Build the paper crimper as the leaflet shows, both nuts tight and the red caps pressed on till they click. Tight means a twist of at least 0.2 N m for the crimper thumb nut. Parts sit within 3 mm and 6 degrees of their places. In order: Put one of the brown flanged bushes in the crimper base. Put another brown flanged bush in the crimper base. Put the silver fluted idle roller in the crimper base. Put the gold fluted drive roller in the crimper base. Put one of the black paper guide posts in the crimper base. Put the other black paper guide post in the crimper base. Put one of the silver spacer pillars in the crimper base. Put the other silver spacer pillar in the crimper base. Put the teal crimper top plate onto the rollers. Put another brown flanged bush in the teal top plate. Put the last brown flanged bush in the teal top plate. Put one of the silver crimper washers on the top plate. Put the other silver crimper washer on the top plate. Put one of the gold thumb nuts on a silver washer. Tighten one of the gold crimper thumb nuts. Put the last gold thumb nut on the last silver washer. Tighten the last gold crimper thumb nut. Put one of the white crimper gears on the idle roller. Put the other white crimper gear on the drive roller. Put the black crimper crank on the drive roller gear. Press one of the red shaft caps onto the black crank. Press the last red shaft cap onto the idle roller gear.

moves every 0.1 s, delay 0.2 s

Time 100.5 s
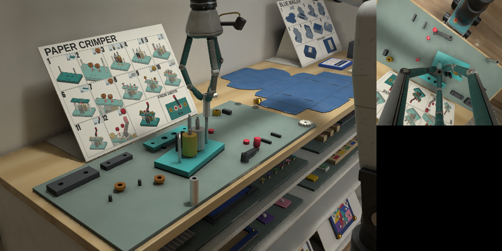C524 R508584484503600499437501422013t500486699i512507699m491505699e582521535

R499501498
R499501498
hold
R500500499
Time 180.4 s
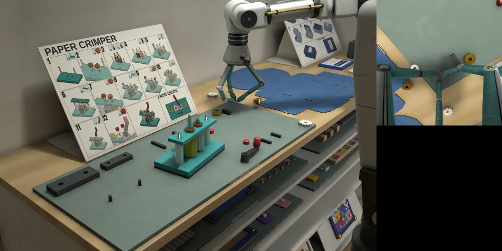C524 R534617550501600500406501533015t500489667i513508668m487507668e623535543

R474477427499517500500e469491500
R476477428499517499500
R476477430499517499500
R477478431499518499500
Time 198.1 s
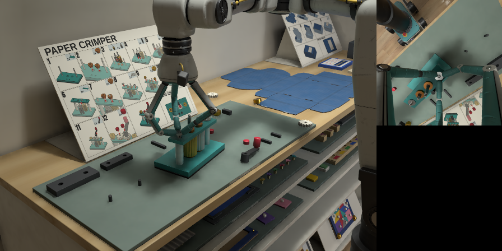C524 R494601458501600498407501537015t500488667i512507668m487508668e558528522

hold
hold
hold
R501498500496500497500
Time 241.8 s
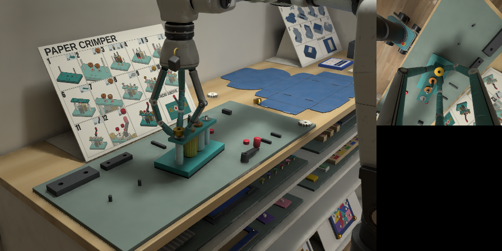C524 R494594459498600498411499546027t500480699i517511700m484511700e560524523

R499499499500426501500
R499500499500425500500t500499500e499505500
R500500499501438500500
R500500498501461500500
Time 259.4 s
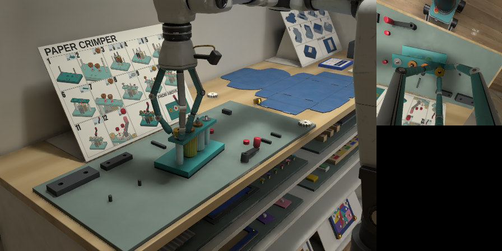C524 R493595459500600498422499437034t500477700i520512699m480512699e559526523

R501499499500501500500t500505500i496498500m504498500
R501499499500504500500
R501499499500512500500t500505500m504498500
R500499499500523500500t500505500i496498500m504497500
R500499498500540500500t500505500i496498500m504497500
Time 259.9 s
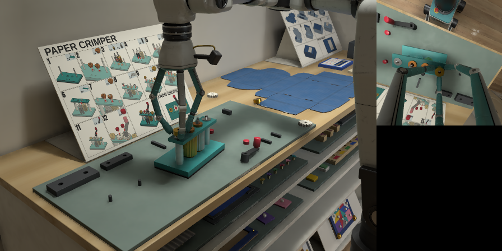C524 R493595459500600498421499439026t500481700i517510699m483510699e559526523

R500499498500556500500t500501500i500501500m500499500
R500500498500568500500t500506497i492497497m507496497
R500500498500573500500t500512495i485493494m514491494
R500500498500574500500t500516494i479490492m519488492e502493501
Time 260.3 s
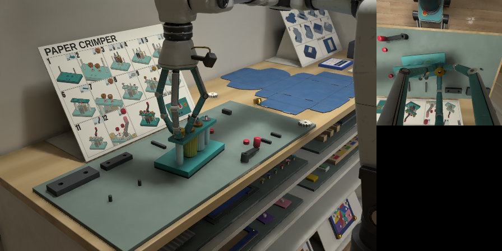C524 R493595459500600498402499481024t500483700i517509700m484509700e559526523

R500499498500571500500t500513496i482492494m516489494
R500499498500551500500t500514495i480492493m518488493
R500499499500529500500t500512496i483494494m515489494
Rt500510497i486496496m512491495
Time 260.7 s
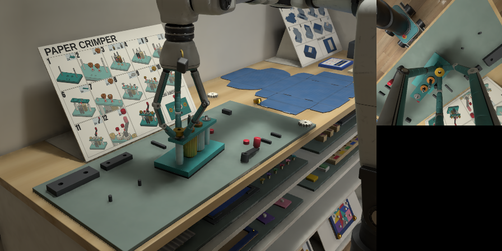C524 R494595458498600499419499559021t500485699i516508699m486509699e559524523

hold
hold
hold
R500499499501499500500t500505499i493498498m506496498
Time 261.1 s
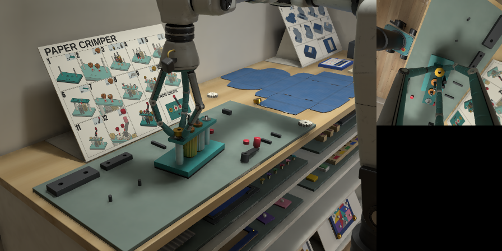C524 R494595458498600499430500571021t500484699i516508699m486509699e560523523

R500499499501496500500t500501500i499500500m500500501
R500499499500488500500t500499500i501500500m499501500
R500499499500478500500t500499500i501501500m499501500
R500500500500460500500t500498499i502501499m498501499
R500499500500443500500t500498500i502501500m498501500
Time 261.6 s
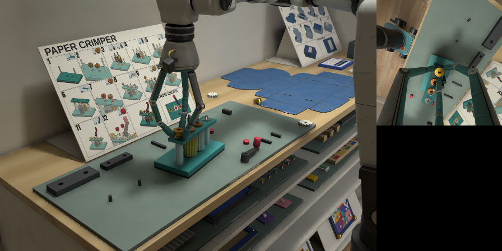C524 R494595458498600499425499566024t500483699i517509699m484509700e560524523

R499499499500432500500t500497499i503501500m497502500
R499499499500427500500t500497500i501501500e500506501
R500499498500426500500t500497500i501501500m498501500
R500499499500429500500
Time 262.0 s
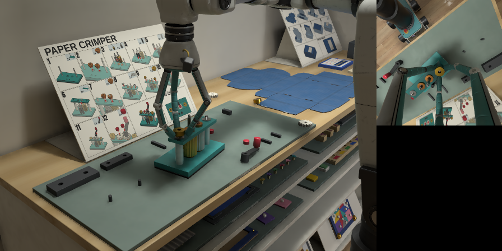C524 R494595459499600498400499509030t500479699i519510699m482511699e560526523

R500499499500449500500i501501501
hold
R500499498500489500500
hold
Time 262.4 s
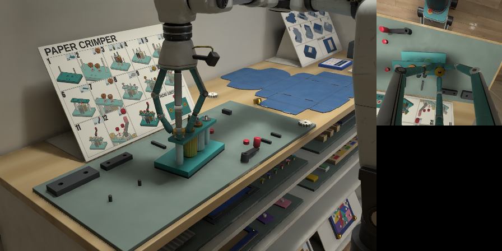C524 R493595459500600498419499441033t500477699i520511699m480512699e559528523

hold
hold
hold
R500499499501501500500t500503500i495497499m504498500
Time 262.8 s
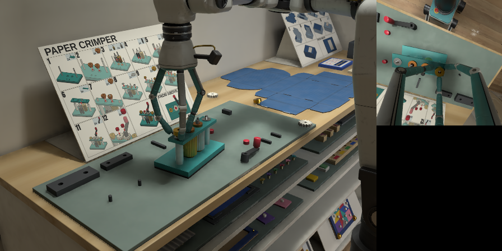C524 R493595459501600498422499437033t500477699i521512700m480512699e559528523

R500499499501504500500
R500499499500512500500t500504501i495498500m504498500
R500499498500523500500t500503500i500501500m504497500e502496501
R500499498500540500500t500504500m504497500
R500499498500556500500t500505500m500499500
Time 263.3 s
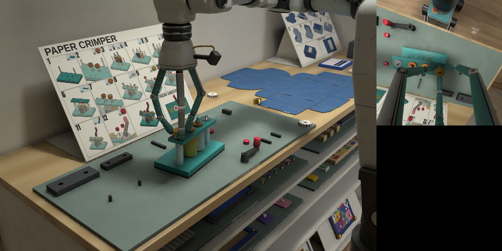C524 R493595459500600498416499446025t500482700i517510700m484510700e559527523

R500500498500567500500t500502500i497498500m502498499
R500500498500573500500t500506498i492495498m508495497
R499500497500574500500t500510496i486492495m514492495e501493500
R499499497500571500500t500511496i486492495
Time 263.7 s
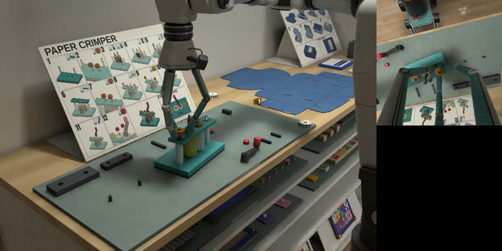C524 R494595459499600498401499512023t500483700i516510700m486508699e560526523

R499499497500551501500t500513495i485491494m515492494
R499499498500529501500t500514495i484490494m517491493
Rt500514495i483489493m518491493
hold
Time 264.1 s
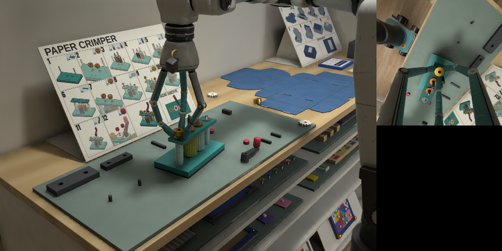C524 R494595458498600499427499569020t500484699i515509699m486507699e559524523

R498498498
hold
R500499498
hold
hold
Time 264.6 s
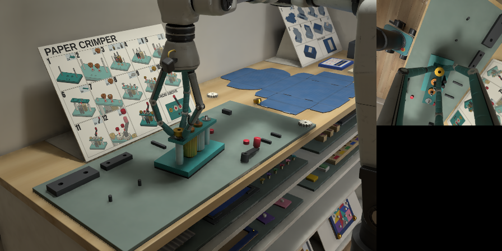C524 R494595458498600499430499571020t500484699i515509699m486507699e560523523

hold
R500499498500500500500
Ri484488493m518491493
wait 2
R499499498500498500500t500509497i488491495m513494495
R499498498500496500500t500503499i497497499m504498499
R499498498500488500500t500499500i501500500m499500500
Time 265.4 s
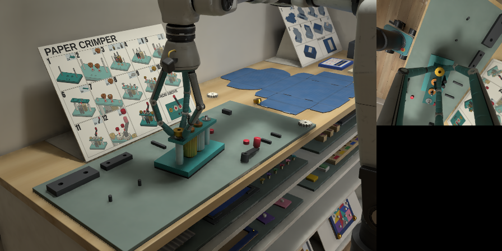C524 R494595458498600499430499571020t500484698i515509699m486507699e560524523

R499499498500477500500t500499500i501501500m499501500
R499499499501459500500t500498500i502501500m499501500
R499499500501443500500t500498500i503501500m500502500
R499500500501432500500t500497500i503501500m499503500
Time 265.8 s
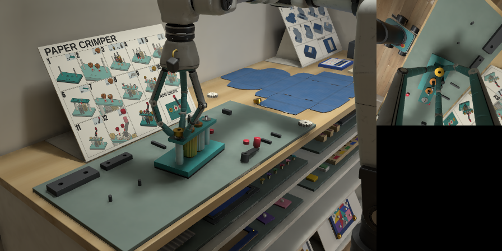C524 R494595458498600499415499553025t500482699i516510699m483507699e560524523

R499500499500428499500e501504501
R499500499500426499500
R499499499500429500500t500499500m498501500
R500499499500449500500t500499500m498501500
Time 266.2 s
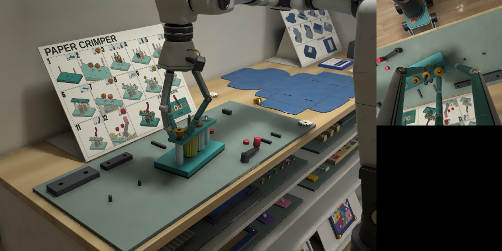C524 R493595459500600498403499478030t500479699i519511699m482510699e559526523

R500499500500472500500t500498501
Ri501500501m499501500
hold
Ri501500500
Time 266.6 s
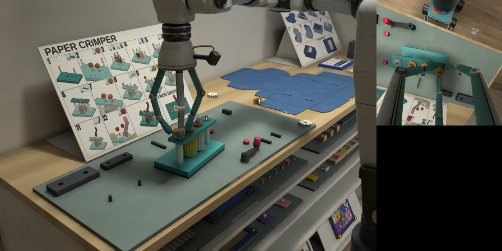C524 R492595459501600498422499438033t500477700i519511699m480511700e559527523

hold
R500499498t500505500i495497500m505498500
R500499498500501500500i496498500
R500499498500507500500t500505500i496498500m504497500
R501499498501516500500t500505500i499500500m504497500
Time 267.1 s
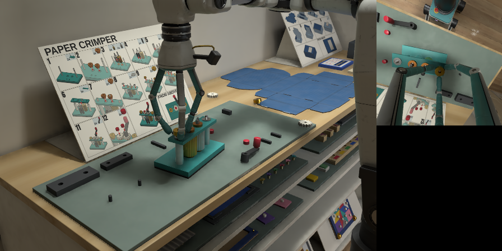C524 R492595459501600498422499438027t500481700i517510700m483510700e559527523

R501500498501531500500t500501500m504497500
R501499498500549500500m505497500
R500500498500563500500t500505498i493497498m505496498e503494502
R501500499500571500500t500512496i487493495m511492495
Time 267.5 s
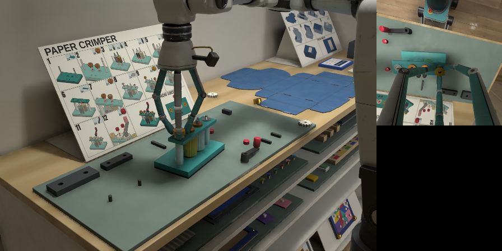C524 R493595459500600498407499463024t500482700i517510700m486509700e559527523

R501499498500574500500t500514496i485491495m512489494
R501498497500574501500t500515495i484491494m513487493
R501498498500562501500t500516495i483490494m515485493
R501498498500540500500i483489493m516485492
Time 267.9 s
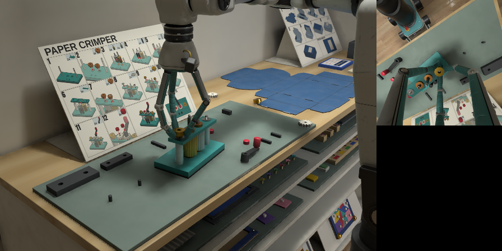C524 R494595459498600499409499543020t500483699i514509699m488510699e560525523

Rm516485492
hold
hold
hold
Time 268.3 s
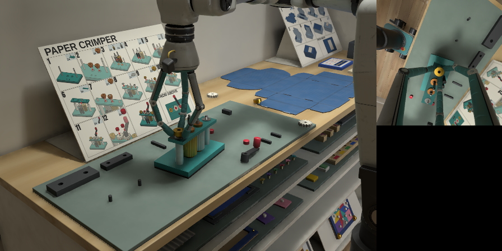C524 R494595458498600499429499571020t500483699i514509699m488509699e560524523

R500498498500499500500t500512496i488491495m512488494
R500498498500496500500t500504499i496497499m504496499
R500498498500488500500t500499500i501500500m499500500
R500498498500478500500t500499500i501501500m499501500
R500498498500460500500t500498500i502500500m499501500
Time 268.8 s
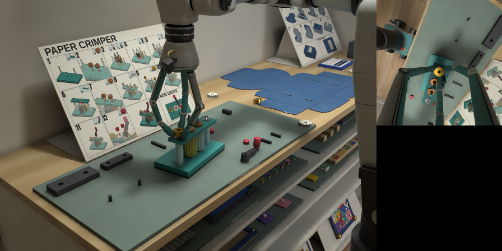C524 R494595458498600499428499569021t500483699i514510699m487510700e560524523

R500499498500444500500t500498500i502500500m499501500e501503501
R500499499500432500500t500495500i504501500m495503500
R500499499500427500500t500496500m494502499
R500499500500426500500
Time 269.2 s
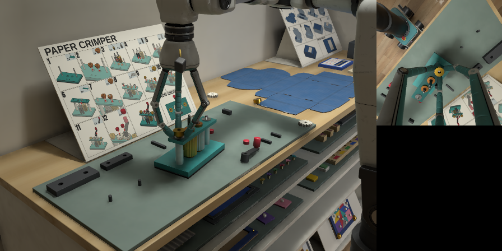C524 R494595458499600498404499529027t500480700i517511700m484511700e560525523

R500499500500429500500m498500500
R500499499501449500500m500499500
R500499499501471500500
hold
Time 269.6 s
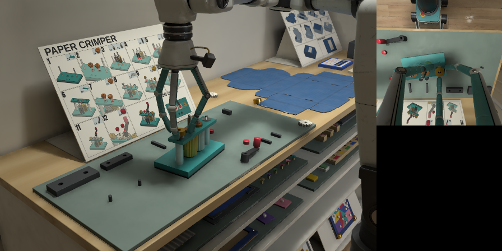C524 R493595459500600498413499450035t500477700i520512700m479513699e559527523

hold
hold
hold
R499499498500501500500t500505500i496497500m504498500
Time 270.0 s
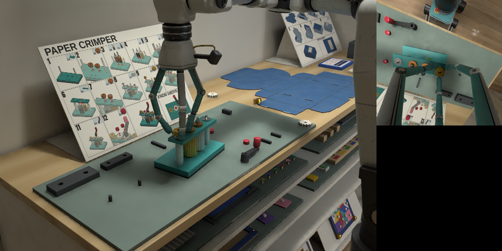C524 R493595459501600498422500437034t500477700i520512700m479512699e559528523

R499499498500504500500
R499499498500512500500t500505500i496497500m504498500e501497501
R500499498500523500500t500505500i496497500m504498500
R501499498500540500500t500505500i495497500m504498500
R501499498500557501500t500500499i499500500m504498500
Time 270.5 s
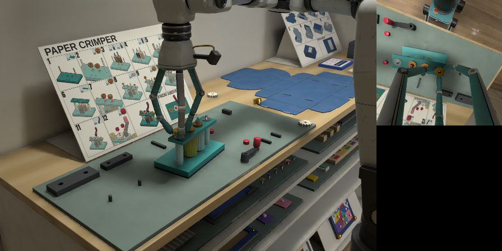C524 R493595459501600498418499443025t500482700i516509700m483510699e559527523

R501499498500568501500t500504498i495498498m503498499
R500500498500573500500t500510496i488494495m510494496e502493501
R500500498500574500500t500516495i481490492m516490493
R500499497500571500500t500517495i479489492m518488492
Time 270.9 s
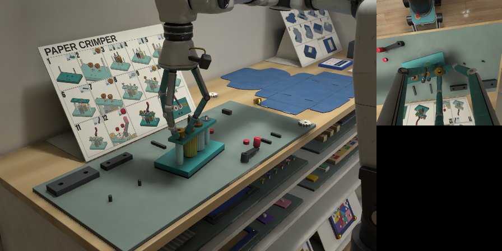C524 R494595459499600498400499502023t500482699i516508700m485509700e560526523

R500499498500551500500
R500499498500528500500
R499499498500511500500t500511497i486491495m513493495
hold
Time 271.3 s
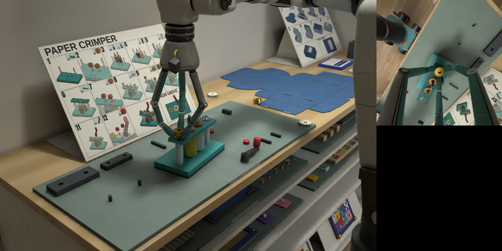C524 R494595458498600499426499567020t500484699i515508699m486508699e559524523

hold
Rt500513496i484490494m515492494
R500499499t500506498i492495497m508496497
R500499499500498500500t500499500i500500501m500499500
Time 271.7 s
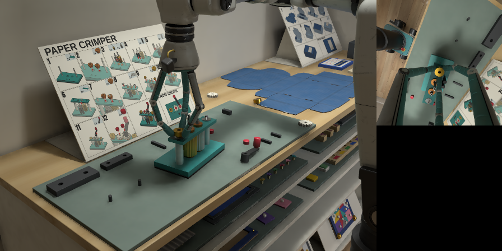C524 R494595458498600499430499571021t500484699i515508699m485509699e559524523

R500499499500492500500i501501500m499500500
R500499499500484500500t500499500i501501500m499501500
R500499499500469500500t500498500i502501499m499501500
R500500500500451500500t500497500i502501500m498502500
R499500500500437500500t500496500i503501500m497503500e502504502
